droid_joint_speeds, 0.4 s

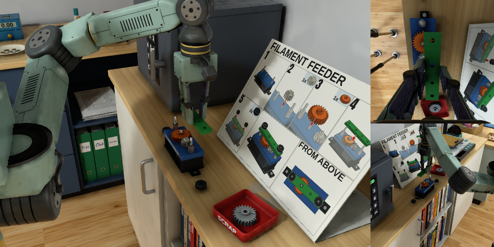R joints -81 112 64 107 60 106 51, 603 146 998, 1 0 -100, 100 6 1, 25. Torso joints 558. Base. Camera 340 -564 1405, 27 82 -50, 95 -32 0

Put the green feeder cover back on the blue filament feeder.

[-0.19, -0.10, -0.04, 0.12, 0.04, 0.02, 0.09, 0.87, 0.000, 0.000, 0.000, 0.000]
